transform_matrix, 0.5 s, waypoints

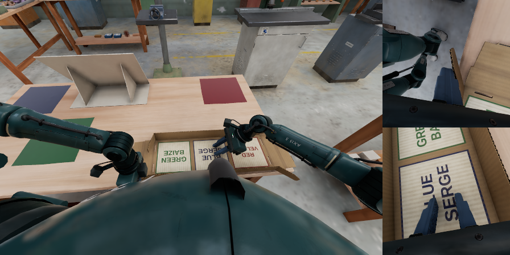R 426 -41 18, -14 61 -78, 97 23 1, 30. L 220 221 39, -18 -4 -98, 95 24 -18, 0. Base. Head 10 52. Camera 101 13 565, 61 11 -79, 17 -98 0
right matrix: -0.184 0.973 -0.140 0.426 0.758 0.231 0.610 -0.041 0.626 0.006 -0.780 0.018; gripper: 0.030
left matrix: -0.239 0.955 -0.176 0.220 0.971 0.236 -0.039 0.221 0.004 -0.181 -0.984 0.039; gripper: 0.000
base: 0.000 0.000 0.000
head: 0.175 0.907

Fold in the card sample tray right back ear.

right matrix: -0.183 0.974 -0.136 0.425 0.771 0.228 0.594 -0.043 0.610 0.004 -0.793 0.004
left matrix: -0.239 0.955 -0.178 0.259 0.971 0.236 -0.039 0.247 0.005 -0.182 -0.983 0.037
head: 0.173 0.907
